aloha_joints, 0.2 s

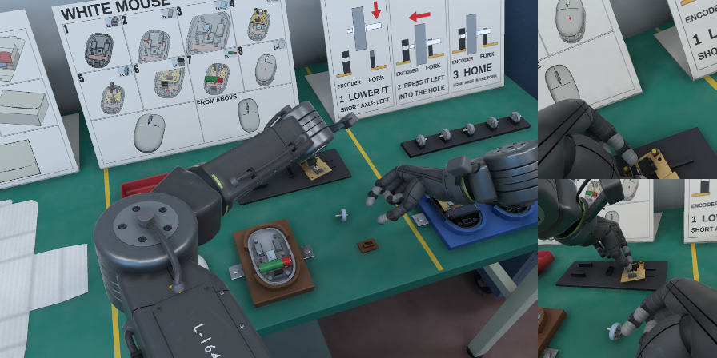R joints 94 67 -112 143 -150 45 -45, 415 -96 66, 6 75 -66, 96 -23 -17, 18, tips 13 18 104, 13 61 105, 5 36 62, -9 34 55, -18 33 50. L joints 89 12 -101 80 58 -54 89, 600 -81 24, -4 -33 -94, -100 0 5, 5, tips 12 -27 104, 13 -52 105, 6 -36 63, -8 -34 55, -18 -33 50. Torso joints 600. Camera 123 236 596, 60 -30 -74, -47 -88 -3
[1.546, 0.204, -1.754, 1.398, 1.011, -0.941, 1.554, 0.06, 0.012, -0.027, 0.104, 0.013, -0.052, 0.105, 0.006, -0.036, 0.063, -0.008, -0.034, 0.055, -0.018, -0.033, 0.050, 1.632, 1.174, -1.947, 2.498, -2.619, 0.787, -0.782, 0.22, 0.013, 0.018, 0.104, 0.013, 0.061, 0.105, 0.005, 0.036, 0.062, -0.009, 0.034, 0.055, -0.018, 0.033, 0.050, 0.600]

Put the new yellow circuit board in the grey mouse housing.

[1.544, 0.204, -1.755, 1.397, 1.009, -0.940, 1.555, 0.00, 0.012, -0.032, 0.104, 0.013, -0.047, 0.105, 0.006, -0.036, 0.063, -0.008, -0.034, 0.055, -0.018, -0.033, 0.049, 1.632, 1.174, -1.947, 2.498, -2.619, 0.787, -0.782, 0.22, 0.013, 0.018, 0.104, 0.013, 0.061, 0.105, 0.005, 0.036, 0.062, -0.009, 0.034, 0.055, -0.017, 0.033, 0.050, 0.600]
